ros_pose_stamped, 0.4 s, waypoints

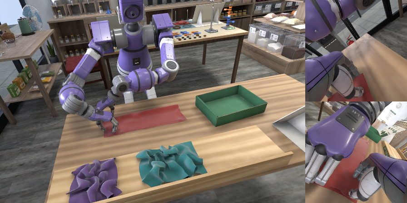R 529 -234 29, 0 6 -100, 1 100 6, 31, tips 15 24 124, 21 70 125, 4 70 125, -13 70 122. L 428 -241 28, 0 -1 -100, 0 100 -1, 30, tips 15 -24 124, 21 -69 125, 4 -70 125, -13 -71 122. Base. Camera 1267 -126 658, -81 14 -57, 22 97 -7
right_pose: {position: {x: 0.5286, y: -0.2336, z: 0.0285}, orientation: {x: -0.003, y: -1.000, z: -0.028, w: 0.001}}
right_gripper: {position: 0.0309}
right_thumb: {thumb_x: 0.0147, thumb_y: 0.0239, thumb_z: 0.1241}
right_index: {index_x: 0.0210, index_y: 0.0696, index_z: 0.1252}
right_middle: {middle_x: 0.0039, middle_y: 0.0698, middle_z: 0.1254}
right_ring: {ring_x: -0.0127, ring_y: 0.0703, ring_z: 0.1219}
left_pose: {position: {x: 0.4278, y: -0.2406, z: 0.0281}, orientation: {x: 0.000, y: 1.000, z: -0.007, w: 0.001}}
left_gripper: {position: 0.0304}
left_thumb: {thumb_x: 0.0150, thumb_y: -0.0244, thumb_z: 0.1242}
left_index: {index_x: 0.0211, index_y: -0.0693, index_z: 0.1253}
left_middle: {middle_x: 0.0042, middle_y: -0.0702, middle_z: 0.1252}
left_ring: {ring_x: -0.0126, ring_y: -0.0707, ring_z: 0.1219}
base: {forward: 0.0000, left: 0.0000, turn_left: 0.000}

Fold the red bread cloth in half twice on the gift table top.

right_pose: {position: {x: 0.5284, y: -0.2335, z: 0.0146}, orientation: {x: -0.004, y: -1.000, z: -0.028, w: -0.001}}
right_gripper: {position: 0.0311}
right_thumb: {thumb_x: 0.0148, thumb_y: 0.0240, thumb_z: 0.1241}
right_index: {index_x: 0.0210, index_y: 0.0691, index_z: 0.1253}
right_middle: {middle_x: 0.0039, middle_y: 0.0699, middle_z: 0.1253}
right_ring: {ring_x: -0.0126, ring_y: 0.0699, ring_z: 0.1219}
left_pose: {position: {x: 0.4273, y: -0.2406, z: 0.0140}, orientation: {x: 0.000, y: 1.000, z: -0.007, w: 0.001}}
left_gripper: {position: 0.0305}
left_thumb: {thumb_x: 0.0151, thumb_y: -0.0242, thumb_z: 0.1242}
left_index: {index_x: 0.0211, index_y: -0.0686, index_z: 0.1253}
left_middle: {middle_x: 0.0042, middle_y: -0.0698, middle_z: 0.1251}
left_ring: {ring_x: -0.0126, ring_y: -0.0703, ring_z: 0.1219}
